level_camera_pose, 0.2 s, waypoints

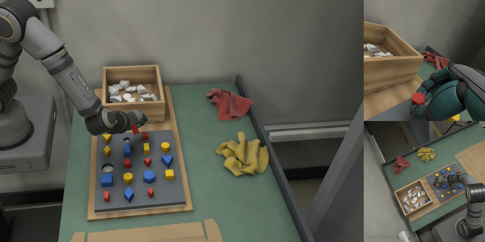R -118 793 839, -7 91 41, 81 -19 56, 17, tips 12 25 104, 18 56 106, 3 54 105. Base. Camera 897, 3 67 74, 100 -5 0
R470698460493591541581481556017t500500500i500500500m500500500 B500500500

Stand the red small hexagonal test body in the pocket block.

R467699460483584551587489548003t501505499i500496499m500499500
